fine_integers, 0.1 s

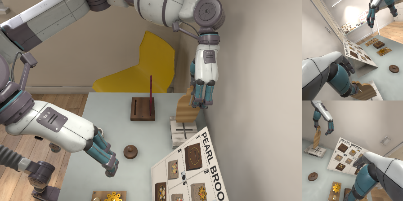R 601 23 298, 0 0 -100, 100 0 0, 119, tips 21 -13 152, 30 130 154, 6 130 155. L 823 339 251, -3 -5 -100, -36 93 -3, 39, tips 22 -29 153, 30 -88 155, 6 -88 155. Camera 800 -136 710, -18 66 -73, 96 29 2
60066,2317,29781,22223,22201,-2,11900,2127,-1345,15195,2996,12954,15362,572,13023,15453,82320,33902,25114,5619,-30540,621,3876,2151,-2890,15346,2990,-8803,15453,603,-8809,15455

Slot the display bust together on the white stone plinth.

60057,2312,29779,22224,22202,-2,11900,2126,-1344,15195,2996,12954,15362,572,13022,15453,82380,33690,24706,5634,-30619,561,3979,2151,-2790,15346,2976,-8777,15431,586,-8836,15427
